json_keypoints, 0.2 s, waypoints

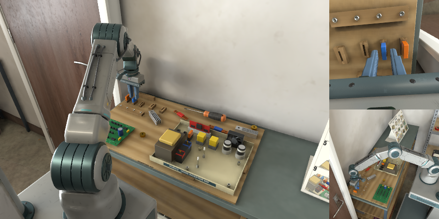R 615 331 55, 0 0 -100, -6 100 0, 23. Base. Camera -158 -390 702, 67 47 -57, 56 -83 -2
{"arm": {"points": [615.4, 330.7, 175.4, 616.6, 309.6, 55.3, 613.8, 352.2, 55.4]}, "base": [0.0, 0.0, 0.000]}

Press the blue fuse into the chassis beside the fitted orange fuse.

{"arm": {"points": [615.0, 330.0, 161.2, 616.4, 308.8, 41.2, 613.4, 351.5, 41.2]}}
